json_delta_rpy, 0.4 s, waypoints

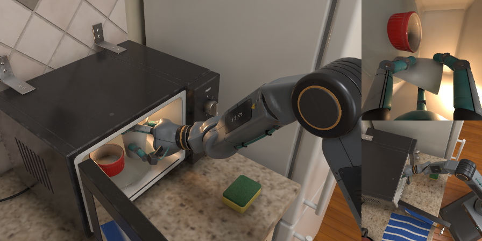R 542 -519 129, 83 -47 -31, -1 -57 82, 67, tips 0 -23 146, 31 18 147, -57 31 151. Camera 476 200 694, -7 -81 -58, -100 9 0

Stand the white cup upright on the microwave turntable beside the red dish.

{"arm": {"position": {"x": 0.0, "y": 0.1, "z": -3.1}, "rotation": {"roll": -0.1, "pitch": -0.1, "yaw": -0.1}, "grip": 0.37, "thumb": {"thumb_x": 0.0, "thumb_y": 2.2, "thumb_z": -1.0}, "index": {"index_x": -6.2, "index_y": 2.3, "index_z": -1.0}, "middle": {"middle_x": 16.8, "middle_y": -7.6, "middle_z": 1.6}}}
